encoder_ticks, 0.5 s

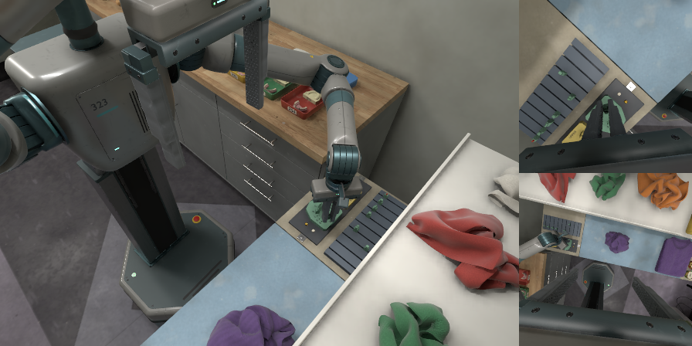R joints 130 16 -82 76 -55 115 -109, 520 -54 650, 0 0 -100, 0 -100 0, 128. L joints 65 48 -77 106 71 -88 12, 581 279 79, 3 0 -100, -69 -72 -2, 13. Torso joints 783. Base. Camera 750 -243 914, -41 48 -77, 76 65 0
3525,2231,1115,2910,1427,3358,804,128,2792,2598,1172,3252,2860,1050,2186,13,783,0,0,2048

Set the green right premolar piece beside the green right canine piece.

3524,2231,1115,2910,1427,3358,803,128,2743,2630,1178,3282,2848,1061,2332,8,783,0,0,2048
